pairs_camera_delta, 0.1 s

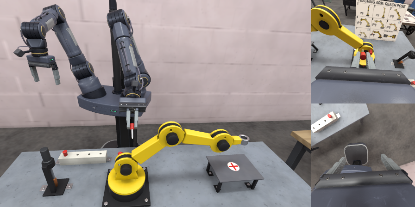R -530 -112 794, -5 89 45, -97 -15 18, 110. L -93 87 642, 5 84 -54, -99 -2 -13, 17. Base. Camera 593, 5 -89 -45

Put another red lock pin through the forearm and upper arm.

R: position x=+0 y=+0 z=+0 rotation rx=+0.1 ry=+0.0 rz=+0.1 | L: position x=+42 y=-15 z=-10 rotation rx=-10.1 ry=-0.8 rz=-1.3 grip=-17 | base forward=+0 left=+0 turn_left=+0.0
